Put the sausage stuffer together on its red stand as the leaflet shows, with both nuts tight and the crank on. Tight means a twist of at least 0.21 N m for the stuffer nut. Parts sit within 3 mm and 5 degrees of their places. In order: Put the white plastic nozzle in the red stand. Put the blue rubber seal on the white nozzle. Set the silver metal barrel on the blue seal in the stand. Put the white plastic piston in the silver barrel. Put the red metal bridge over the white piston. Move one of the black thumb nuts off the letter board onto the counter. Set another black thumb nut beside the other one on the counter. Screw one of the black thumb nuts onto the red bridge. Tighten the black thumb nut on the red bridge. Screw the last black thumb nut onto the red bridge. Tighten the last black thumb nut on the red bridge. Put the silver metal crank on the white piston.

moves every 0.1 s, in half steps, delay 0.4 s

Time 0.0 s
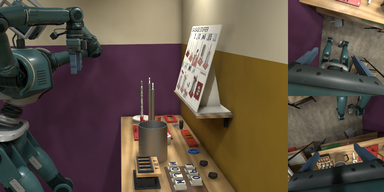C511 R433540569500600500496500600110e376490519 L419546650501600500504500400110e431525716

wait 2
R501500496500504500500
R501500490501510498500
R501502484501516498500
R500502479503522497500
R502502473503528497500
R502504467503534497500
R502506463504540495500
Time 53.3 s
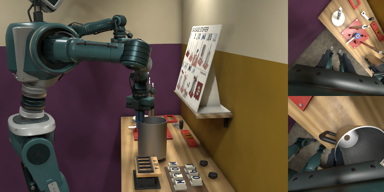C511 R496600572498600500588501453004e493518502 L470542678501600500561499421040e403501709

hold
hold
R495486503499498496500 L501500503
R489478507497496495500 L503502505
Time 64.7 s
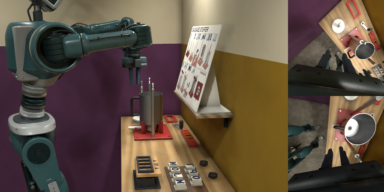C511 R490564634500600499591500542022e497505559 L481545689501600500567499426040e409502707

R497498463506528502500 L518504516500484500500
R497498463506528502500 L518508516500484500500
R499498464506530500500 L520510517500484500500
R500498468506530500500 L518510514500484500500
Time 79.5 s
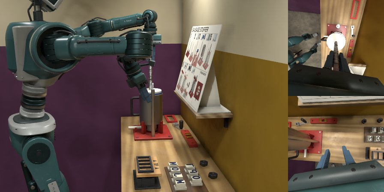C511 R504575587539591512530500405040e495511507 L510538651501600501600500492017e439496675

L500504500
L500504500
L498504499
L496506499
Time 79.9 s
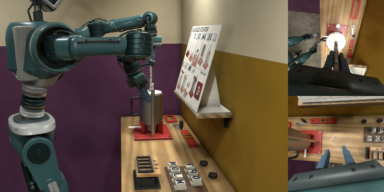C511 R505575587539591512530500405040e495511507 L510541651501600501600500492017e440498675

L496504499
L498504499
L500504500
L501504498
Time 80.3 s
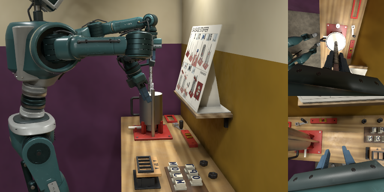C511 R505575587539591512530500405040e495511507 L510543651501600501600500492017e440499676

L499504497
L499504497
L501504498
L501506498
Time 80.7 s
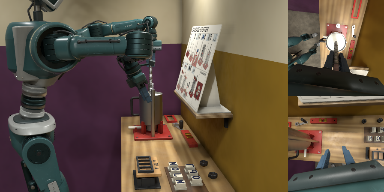C511 R505575587539591512530500405040e495511507 L510546651501600501600500492017e440500676

L498506499
L497506501
L500504500
L501504498
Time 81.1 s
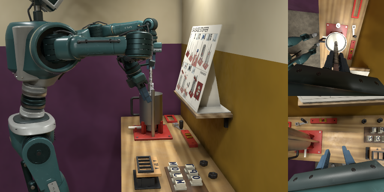C511 R504575587539591512530500405040e495511507 L510548651501600501600500492017e440501676

L501502498
L501504498
L500504500
L500504500
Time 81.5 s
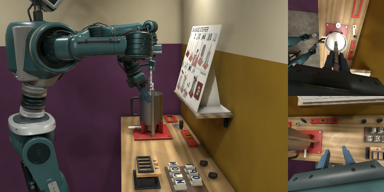C511 R504575587539591512530500405040e495511507 L510551651500600501600500492017e440503677

L500504500
L498506499
L498506499
L499504497
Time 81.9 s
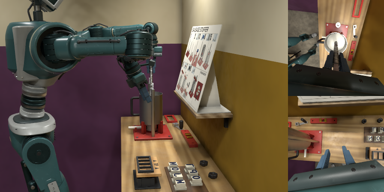C511 R504575587539591512530500405040e495511507 L510553651500600501600500492017e440504677

L501504498
L501504498
L500506500
L500504500
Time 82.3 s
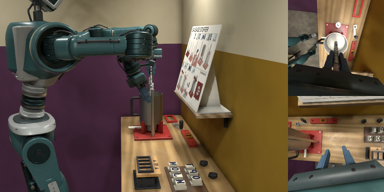C511 R504575587539591512530500405040e495511507 L510556651500600501600500492017e440505677

L500504500
L499504497
L499506497
L498504499
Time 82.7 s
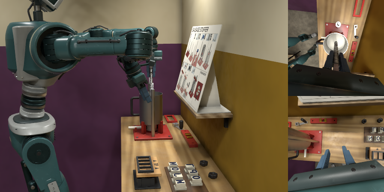C511 R504575587539591512530500405040e495511507 L510558651500600501600500492017e440506677

L498504499
L498506499
L498506499
L498504499
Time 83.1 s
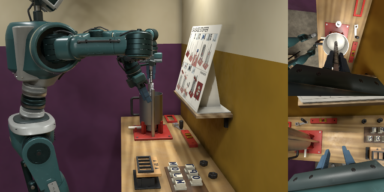C511 R504575587539591512530500405040e495511507 L510561651500600501600500492017e440508678

L498504499
L498504499
L498504499
L500504500
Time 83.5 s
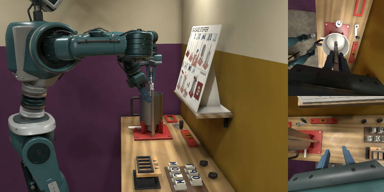C511 R505575587539591512530500405040e495511507 L510563651501600501600500492017e440509678

L500504500
L500504500
L498504499
L498506499
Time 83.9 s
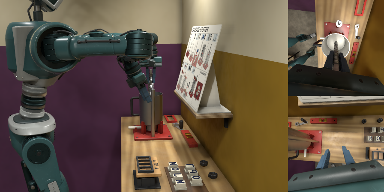C511 R505575587539591512530500405040e495511507 L510566651501600501600500492017e440510678

L500506500
L500504500
L498502499
L496504499
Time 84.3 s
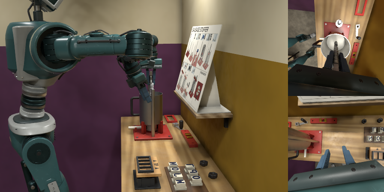C511 R505575587539591512530500405040e495511507 L510568651501600501600500492017e440511678

L497504501
L497504501
L497504501
L498506499
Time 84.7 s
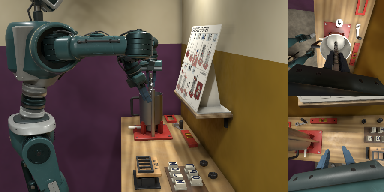C511 R505575587539591512530500405040e495511507 L510570651500600501600500492017e440512678

L500494500
hold
hold
L498494499
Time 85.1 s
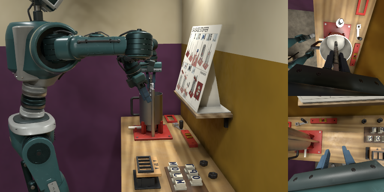C511 R504575587539591512530500405040e495511507 L510572651501600501600499492017e440513679

hold
hold
L498496499
L498504499500500500522
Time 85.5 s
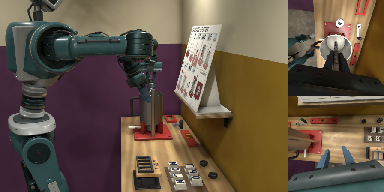C511 R504575587539591512530500405040e495511507 L510572651500600501600500492017e440513678

hold
L500504500
hold
hold
hold
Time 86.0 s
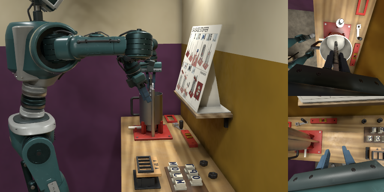C511 R504574587539591512530500405040e495511507 L510572651501600501600499492022e440513679

L498498499500500500505
L500490500
L500476500
L500462500
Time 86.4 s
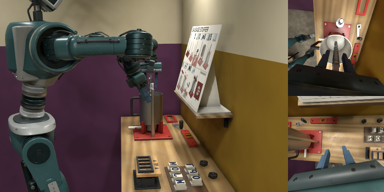C511 R504575587539591512530500405040e495511507 L510572651501600501600499492039e440513678

L499452502
L500446500
L503442499
L503442497
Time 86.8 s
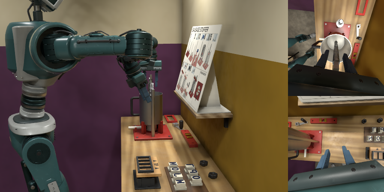C511 R504575587539591512530500405040e495511507 L510568651501600501600499492044e440511679

L501444498
L502450501
L504456506
L504468506
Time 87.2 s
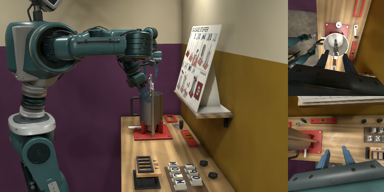C511 R504575587539591512530500405040e495511507 L510557651501600501600499492044e440507678

L504478506
hold
hold
L500500500
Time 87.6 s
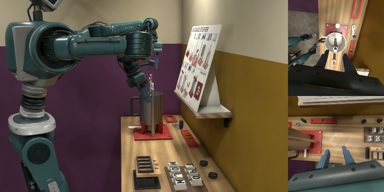C511 R504575587539591512530500405040e495511507 L511546652501600501600499492044e440501676

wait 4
L502500501
hold
hold
hold
L499502502
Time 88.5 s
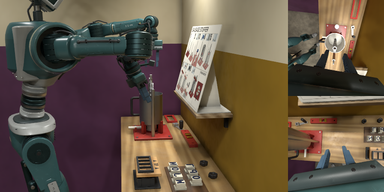C511 R504575587539591512530500405040e495511507 L511544652501600501600499492044e440500675

L496502505 B501500497
L491500510500498500500 B501500494
L487500513500496500500 B502500491
L484498518500494500500 B503500489
L481500521500494500500 B503499486
L477500526500494500500 B504499484
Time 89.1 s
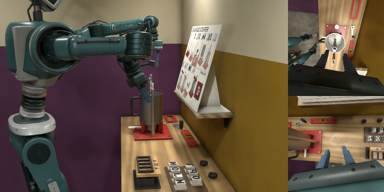C511 R504574586539591512530500404040e495511507 L511545653501600501600499492044e440500675

L474500527500494500500 B504499482
L473500531500492500500 B505500481
L471500533499492502500 B505500479
L468500534499492502500 B505499478
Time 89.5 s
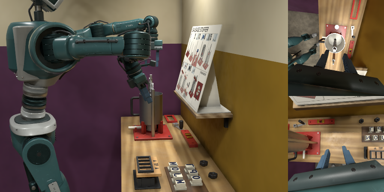C511 R506575582540591511526500403040e493511503 L511545653501600501600499492044e442500681

L468500534500490500500 B505499477
L467498531500490500500 B505499478
L468500534500492500500 B505500478
L470500534500492500500 B505500478
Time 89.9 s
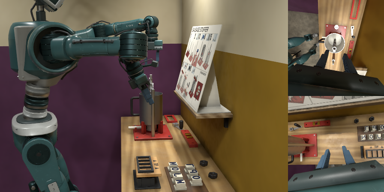C511 R507574577540591509521500402040e491511498 L511545653501600501600499492044e444500685

L471500533499492502500 B505499479
L472500529499492502500 B505499481
L475500526500492500500 B504499483
L477500524500494500500 B504500484
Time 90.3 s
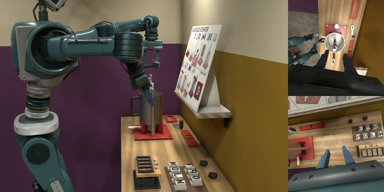C511 R509575568541591505513500401040e486511491 L511545652501600501600499492044e448501692

L481500521500496500500 B503500486
L486500517500496500500 B502500489
L489500513500496500500 B502500492
L493500508 B501500495
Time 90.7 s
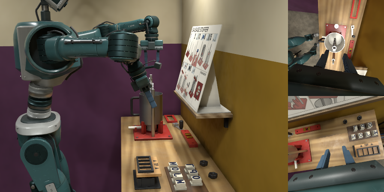C511 R510575562541591503508500400040e483511487 L512545652501600501600499492044e450501694

L496500505
B500500499
L497500503 B501500498
L496500505500498500500 B501500497
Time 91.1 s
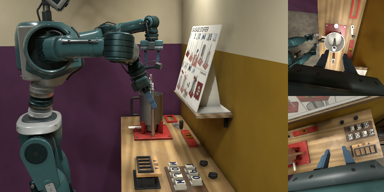C511 R510575558541591502504500400040e481511484 L512545652501600501600499492044e452501696

L493502508 B501499495
L491500510500498500500 B502499493
L488500511500496500500 B502500492
L487500515499496502500 B502500491
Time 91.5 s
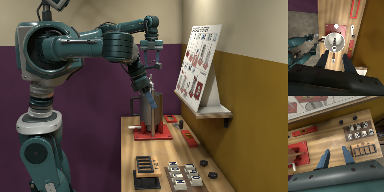C511 R510574558541591502504500400040e481511484 L512544652501600501600499491044e452501697

L486500518499496502500 B502500490
L484500518500496500500 B503500489
L482500517500494500500 B503500487
L481500521500494500500 B503499486
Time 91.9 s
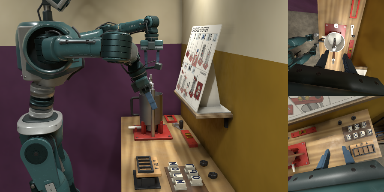C511 R510575555541591501502500400040e479511482 L512545652501600501600499492044e453502697

L480500523500494500500 B503499485
L478498522500494500500 B504500485
L477500524502494501500 B504500484
L476500528500494500500 B504499484
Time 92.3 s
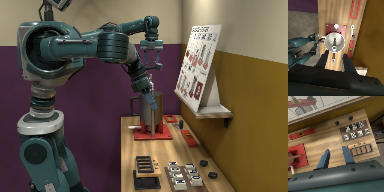C511 R510574552541591499498500400040e477511479 L512545652501600500600499492044e454502699

L475500526500494500500 B504499483
L476500524500494500500e472496520 B504500483
L477500526500492500500 B504500482
L476500528499492502500 B504499483
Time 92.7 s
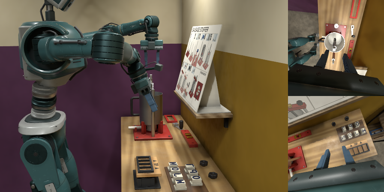C511 R510574546541591497494500400040e474511476 L512545652501600501600499492044e456503701

L474500527499494502500 B504499483
L475500526500494500500 B504500483
L477500526500494500500 B504500483
L477500526500494500500 B504499484
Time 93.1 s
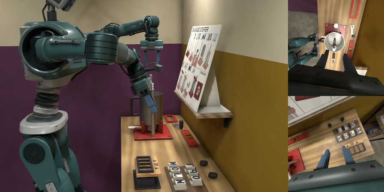C511 R510575540541591495488500401040e469511472 L512545652501600501600499492044e458503703

L477500524502494501500 B504499484
L481500521502494501500 B503500485
L482500522500494500500 B503500486
L481500521500494500500 B503500488
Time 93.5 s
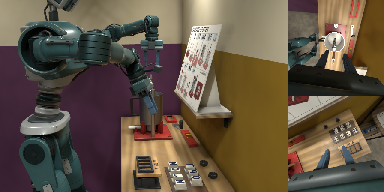C511 R509574534541591493482500402040e464511467 L512545652501600500600499491044e460504705

L484500518500496500500 B503500489
L487500515500496500500 B502499489
L487500515 B502499490
L488500511500498500500 B502500492
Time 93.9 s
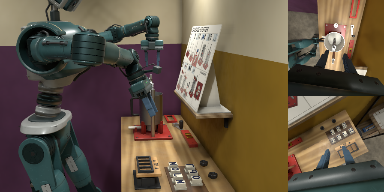C511 R508575529540591491479500402040e461511465 L512545652501600501600499491044e461505705

L491500510499498502500 B502500494
L495500509499498502500 B501500495
L496500505500498500500 B501500496
L495500503
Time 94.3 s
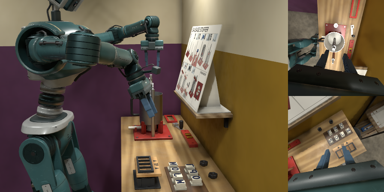C511 R508575526540591490475500403040e458511463 L512545651501600501600499491044e462506706

hold
hold
hold
hold
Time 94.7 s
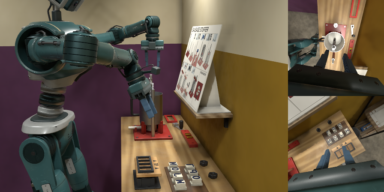C511 R507574524540591489474500404040e457511462 L512545651501600501600499491044e463506706

hold
hold
hold
hold
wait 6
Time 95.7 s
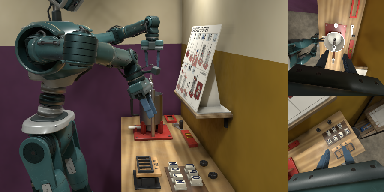C511 R507574524540591489474500404040e457511462 L512545651501600501600499491044e463506706

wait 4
L511500504498498499504
L523502507496496501505
L538502512492494499500
L548504513490492499504
L553506513488490498500
L554508509488490498504
L548510507488490498500
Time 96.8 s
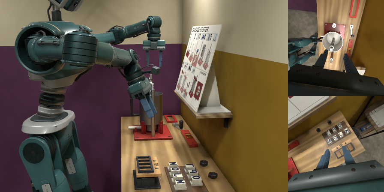C511 R507574524540591489474500404040e457511462 L517545653501600497600499494049e464507706

L543512503488490498504
L538516500486492498500
L535522497486496498504
L535530497486498498500
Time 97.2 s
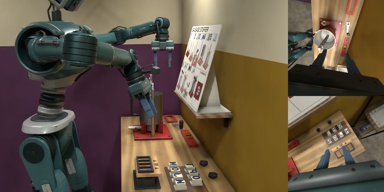C511 R507575524540591489474500404040e457511462 L528547655502599488600498501057e467508704

L534538492487500496504
L531546489485500495500
L528548486484500497500
L526552485486500498500
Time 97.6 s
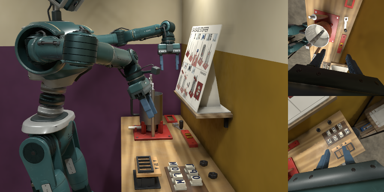C511 R507574524540591489474500404040e457511462 L536551655504597478600498506065e469510702

L522554484487502496500
L518552485487500496500e506516496
L513550485488500498500
L511548487492500499500
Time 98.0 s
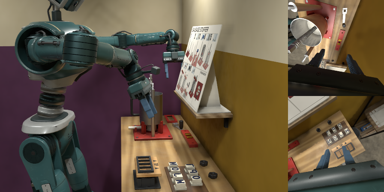C511 R507574524540591489474500404040e457511462 L542560652505595468600496506069e471513702

L510550489494500498500
L509548486494500498500
L507550483
L506548483496500499500
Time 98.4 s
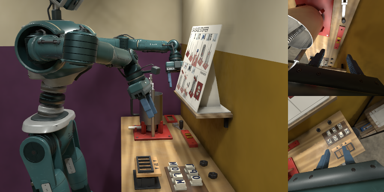C511 R507574524540591489474500404040e457511462 L546572649507591460600495505069e472517700

L506548481494500500500
L504544482
L503538484496500499500
L502528488
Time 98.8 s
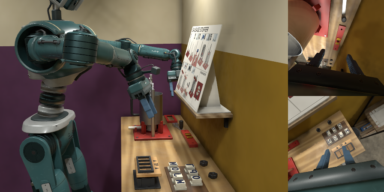C511 R507575524540591489474500404040e457511462 L548584645507589456600494506069e475523697

L502518494498500499500
L501508496
hold
hold
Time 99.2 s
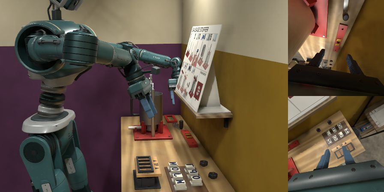C511 R507575524540591489474500404040e457511462 L548592642507588453600495506069e476526695

hold
Le502492501
Le506480500
Le509472499
Le509470497
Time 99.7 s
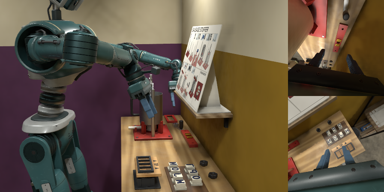C511 R507574524540591489474500404040e457511462 L549594641508588453600495506069e477528695

L500500500e510468495
Le510466495
Le511468493
Le511468493
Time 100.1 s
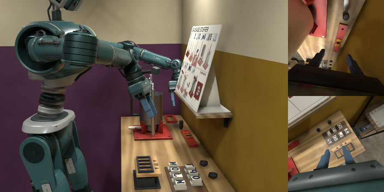C511 R507575524540591489474500404040e457511462 L549594641508588453600495506069e478524695

Re500498500 Le512468489
Re498500499 Le513470487
Le513470485
Le511474487
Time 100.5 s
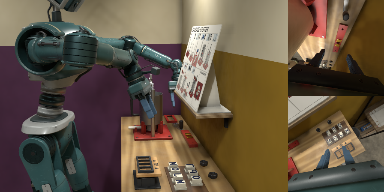C511 R507575524540591489474500404040e457511462 L549594641508588453600495506069e480517693

hold
hold
hold
L501508498500500500505
